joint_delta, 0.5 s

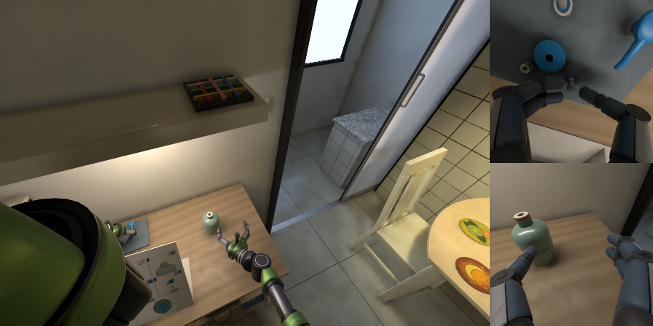R joints -45 9 59 101 -30 -8, 498 243 107, 79 54 -31, 56 -83 0, 105, tips 0 -62 146, 12 61 147, -12 61 147. L joints 76 30 42 39 -85 68, 273 703 26, 0 0 -100, 88 -47 0, 19, tips 0 19 129, 12 -18 130, -12 -18 130. Torso joints 761. Base. Camera 109 33 970, 66 25 -71, 36 -93 0

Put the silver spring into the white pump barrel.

R500500500500500500501t500500500i500501500m500501500 L501508476503510484501t500500500i500500500m500500500 B500500500
